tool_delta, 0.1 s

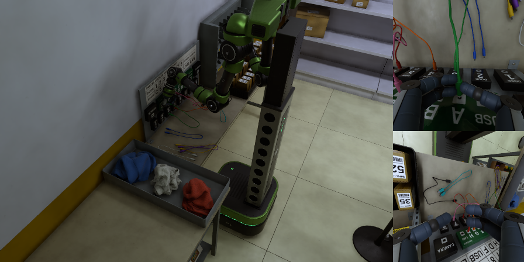R 266 1176 2006, -31 88 -36, -21 -43 -88, 22, tips 0 -20 129, 12 19 131, -12 19 131. L -164 1302 1709, 0 98 19, -59 15 -79, 3, tips 0 11 127, 12 -10 130, -12 -9 131. Base. Camera 1490, 1 67 74, 100 -1 0

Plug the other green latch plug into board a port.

R500500500500500500501t500500500i500500500m500500500 L492501501500500500497t500491495i500507496m500509494
